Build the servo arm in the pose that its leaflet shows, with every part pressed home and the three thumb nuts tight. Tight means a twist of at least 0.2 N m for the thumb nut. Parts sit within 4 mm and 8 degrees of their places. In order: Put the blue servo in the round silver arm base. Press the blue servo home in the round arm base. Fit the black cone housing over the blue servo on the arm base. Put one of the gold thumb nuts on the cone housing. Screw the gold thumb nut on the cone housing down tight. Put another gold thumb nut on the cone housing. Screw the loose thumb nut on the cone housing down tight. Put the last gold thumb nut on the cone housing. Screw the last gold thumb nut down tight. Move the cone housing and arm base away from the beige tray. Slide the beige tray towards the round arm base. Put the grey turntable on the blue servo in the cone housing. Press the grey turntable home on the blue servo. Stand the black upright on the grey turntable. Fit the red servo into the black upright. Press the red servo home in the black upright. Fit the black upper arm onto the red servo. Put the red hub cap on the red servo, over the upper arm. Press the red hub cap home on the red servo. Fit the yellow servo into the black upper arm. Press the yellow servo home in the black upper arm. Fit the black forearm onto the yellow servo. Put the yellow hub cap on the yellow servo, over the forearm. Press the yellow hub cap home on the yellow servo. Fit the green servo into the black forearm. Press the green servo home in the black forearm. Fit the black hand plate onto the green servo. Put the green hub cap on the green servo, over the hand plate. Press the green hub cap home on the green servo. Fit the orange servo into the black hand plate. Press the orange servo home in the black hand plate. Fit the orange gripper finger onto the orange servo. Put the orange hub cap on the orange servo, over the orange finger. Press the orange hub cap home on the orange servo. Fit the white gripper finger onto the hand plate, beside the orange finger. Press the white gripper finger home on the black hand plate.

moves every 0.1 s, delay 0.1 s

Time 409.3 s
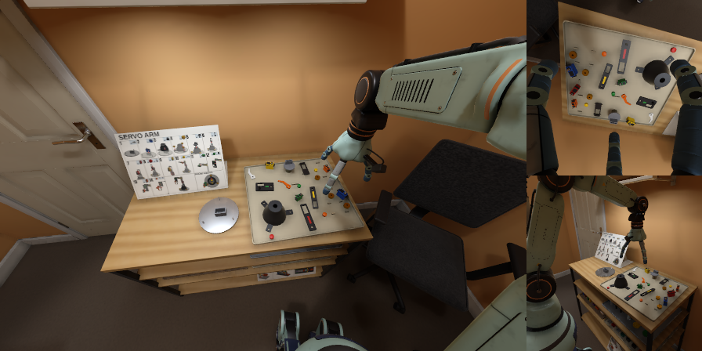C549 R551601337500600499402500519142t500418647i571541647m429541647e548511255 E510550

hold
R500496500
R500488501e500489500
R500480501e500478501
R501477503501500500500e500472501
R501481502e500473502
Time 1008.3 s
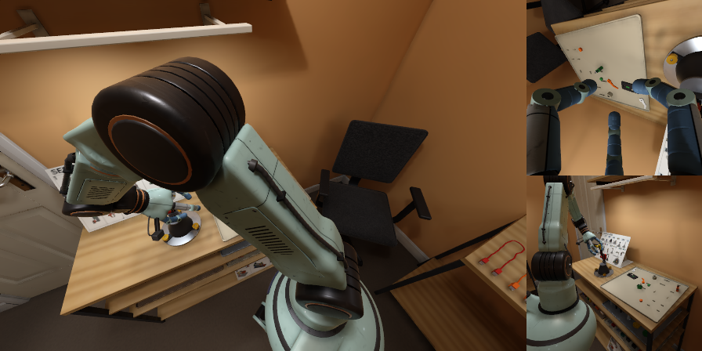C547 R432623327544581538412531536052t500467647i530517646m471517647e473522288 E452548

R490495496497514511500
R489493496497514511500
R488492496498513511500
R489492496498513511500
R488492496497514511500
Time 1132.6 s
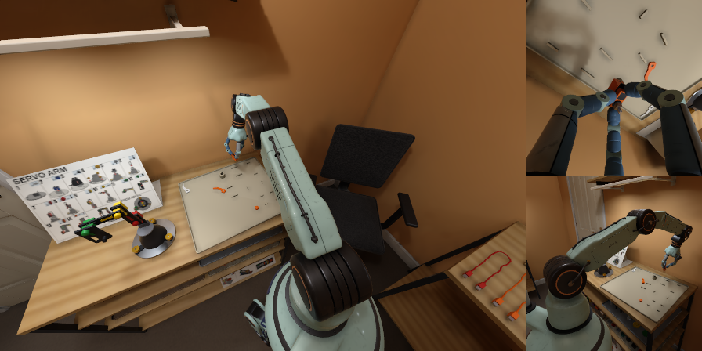C547 R458649421481596481432473432020t500494645i521511646m479511646e498566355 E452548

B517536500
B516534500
B515532500
B514528500
Rt500502499 B513526500
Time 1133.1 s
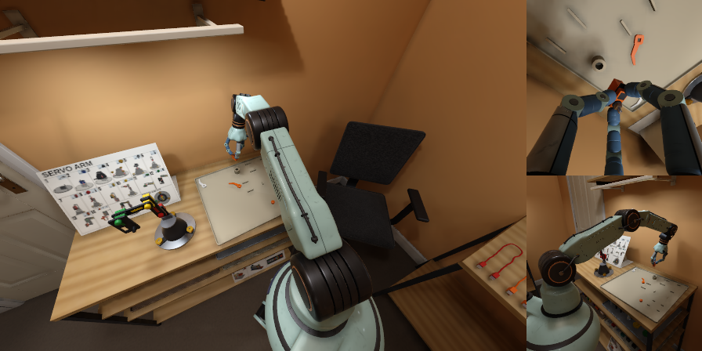C547 R458649421482596481432473432020t500494645i521511646m479511646e497566355 E452548

B511522499
Rm506497498 B508517499
B506513500
B503508500
hold
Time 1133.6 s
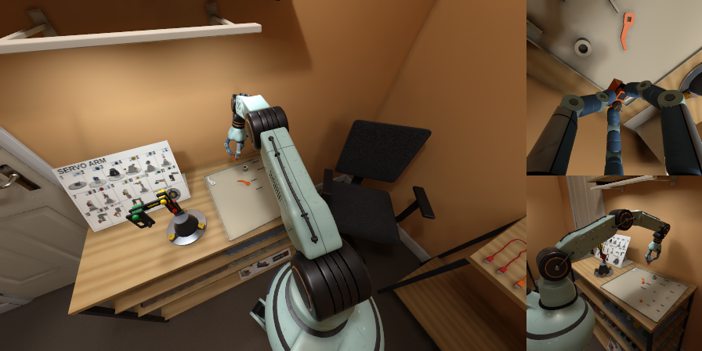C547 R458649421482596481432473432020t500494645i521511646m479511646e496566354 E452548

hold
hold
hold
hold
R497499497501499500500
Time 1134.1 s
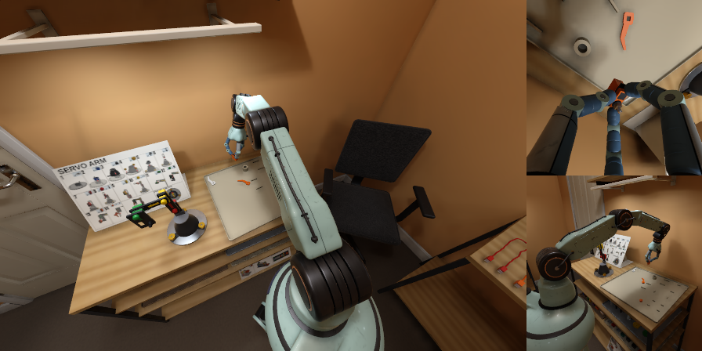C547 R458649421481596481432473432020t500494645i521511646m479511646e496566354 E452548

R493499494503497500500
R486497490507494501500
R480495486509491501500
R477494482511489501500
R474495480512488502500
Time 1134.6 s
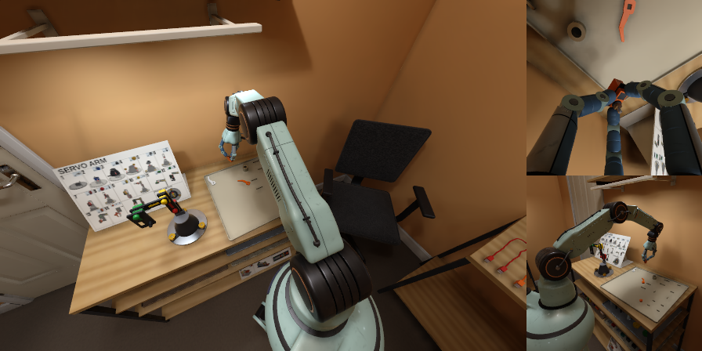C547 R451647417482598489440480422020t500494645i521511646m479511646e493558349 E452548

R475494478512487501500
R478494476512487501500
R484494473512488500500i495497498
R489495471513488499500
R493495468513487499500
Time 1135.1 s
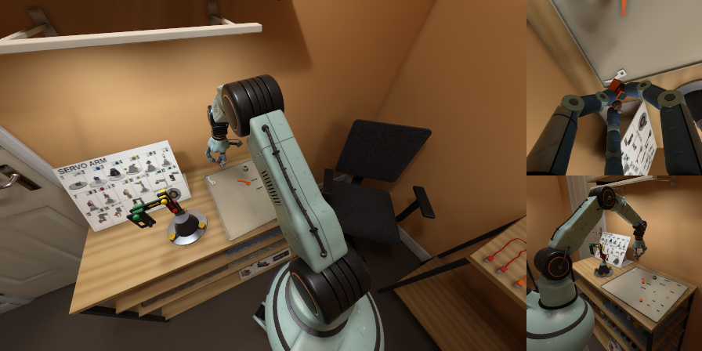C547 R439645404481598508461500408020t500494645i521511646m479511646e488541335 E452548

R496495465512488499500m505497498
R497495465512488498500
R497495465512488496500
R497496465512489495500
R497496465512489495500
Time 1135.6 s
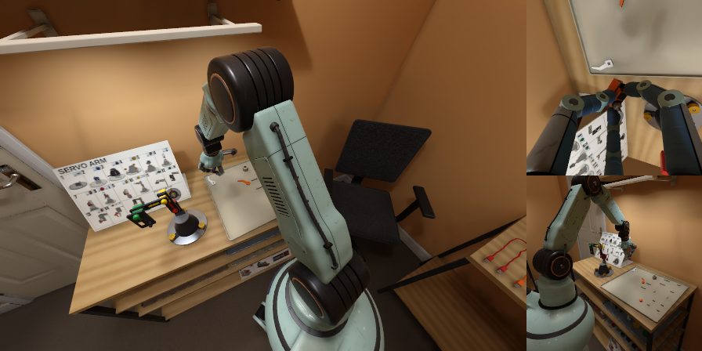C547 R437642386481594527483524404020t500494645i521511646m479511646e488527318 E452548

R497496464512488494500
R497496465511489493500
R497496465511489493500
R497496464512489493500
R497496464513489494500
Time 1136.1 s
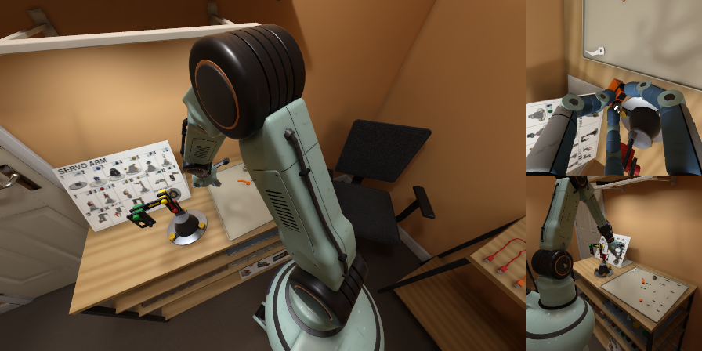C547 R436640367485588544508546411020t500494645i521511646m479511646e489519304 E452548

R497496465513489494500
R497496465512489494500
R497497465512489493500
R497496466512489492500
R497496466512490492500
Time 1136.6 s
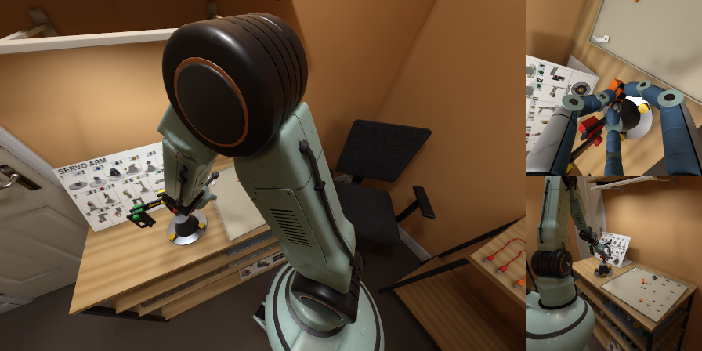C547 R434637348484577561532563429020t500494645i521511646m479511646e488515292 E452548

R497497466512492491500
R497497465512493489500
R497497465511493489500
R497497465511493488500
R497497466512493488500
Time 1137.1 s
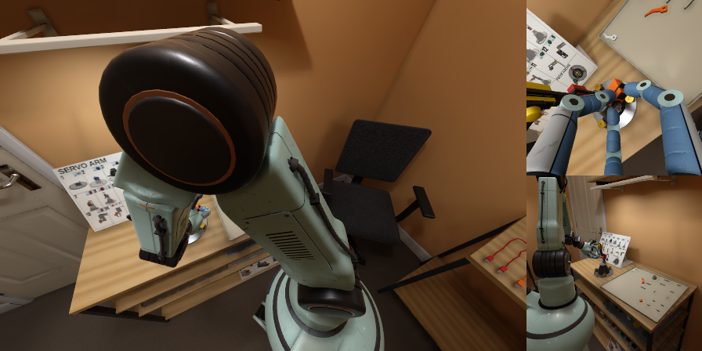C547 R433634329487565575555568451020t500494645i521511646m479511646e482516282 E452548

R497497466512493489500
R498497465512493489500
R498497466511494488500
R497497465512494488500
R496497466512494489500
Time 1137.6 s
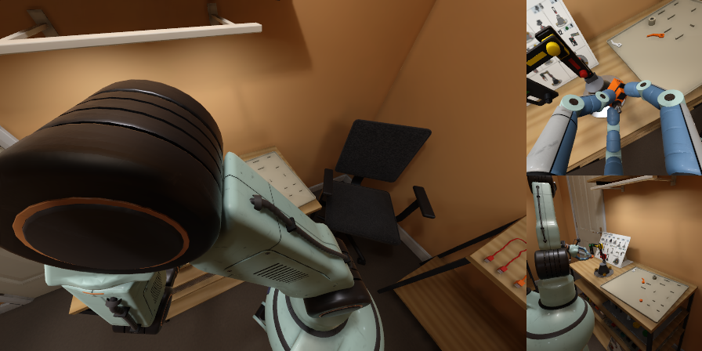C547 R431632310489549586574562474020t500494645i521511646m479511646e473521270 E452548

R494498470512494488500
R491500475511495487500
R484503484511497487500
R477505492511498486500
R471507500511499486500
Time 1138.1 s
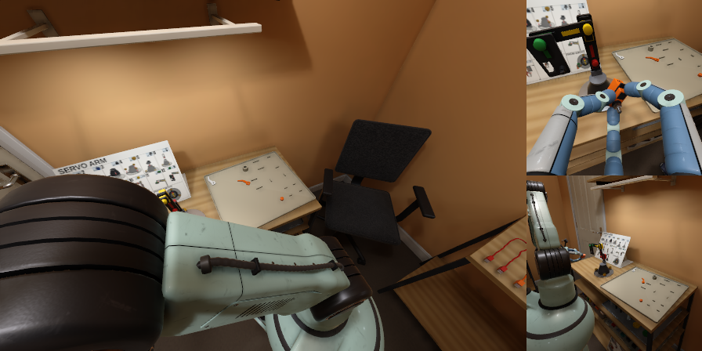C547 R425631297491532594589545493020t500494645i521511646m479511646e463530257 E452548

R468509505511499486500
R467510506511499486500
R467509506511499486500
R467509506511498486500
R467509507511498486500
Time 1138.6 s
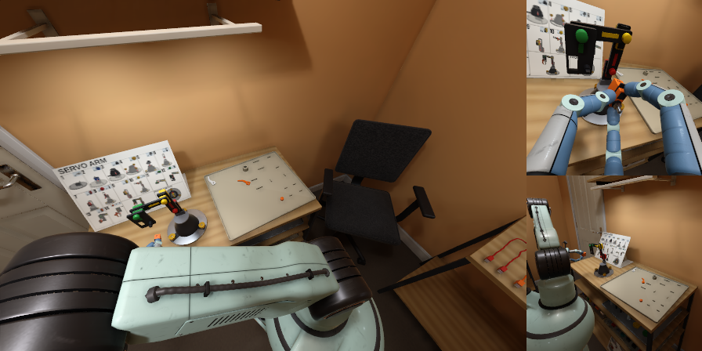C547 R408635300497514599598519500020t500494645i521511646m479510646e448548254 E452548

R468509508511498487500
R470508509510499488500
R475506510507499491500
R482504511505498494500
R489502509
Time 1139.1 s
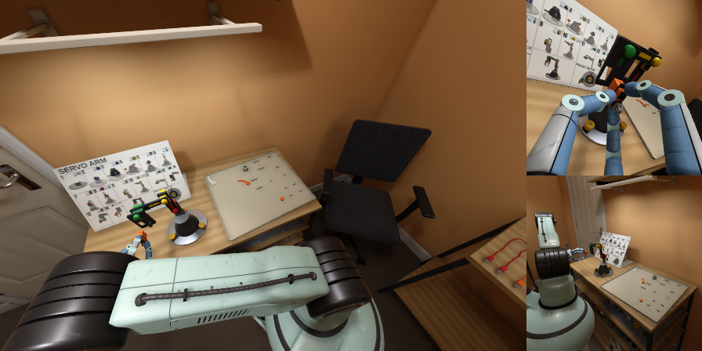C547 R393639304498498600600497502020t500494645i521511646m479510646e439566256 E452548

R495501506
R498499503
hold
hold
R500500500
hold
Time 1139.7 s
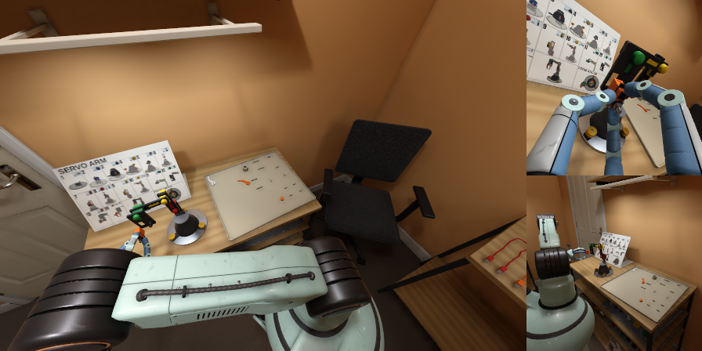C547 R390639307496497600600496504020t500494645i521511646m479510646e437568258 E452548

R500500502501499500500
R501500505501498500500
R501500507500497500500
R500499508500497500500
R500500507500497500500
R500500506
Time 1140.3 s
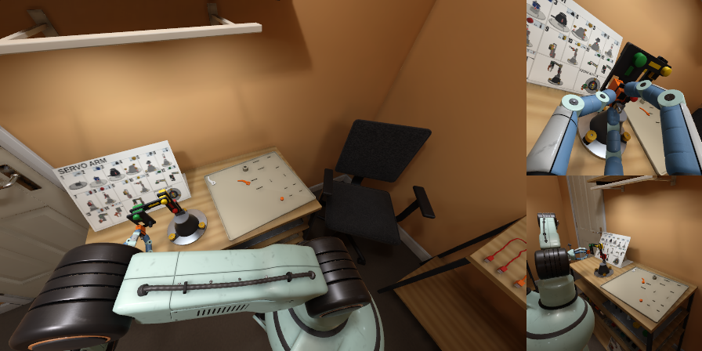C547 R390639309492496600600496507020t500494645i521511646m479510646e438567260 E452548

hold
Ri495496498m506498498
hold
hold
hold
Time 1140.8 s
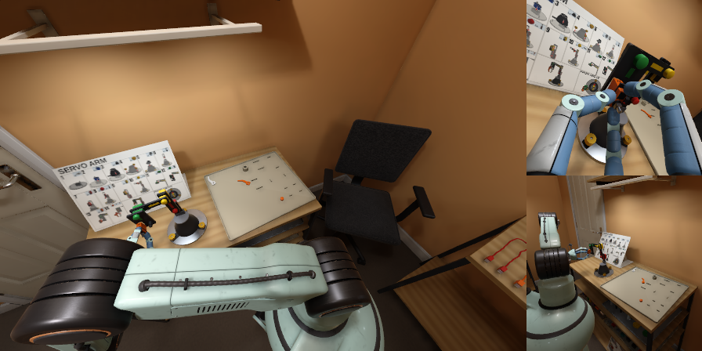C547 R390639311491496599599496509020t500494645i521510646m479511646e438566261 E452548

R499500500
R499500501
hold
R499499502i494498498m505497498
R498499503
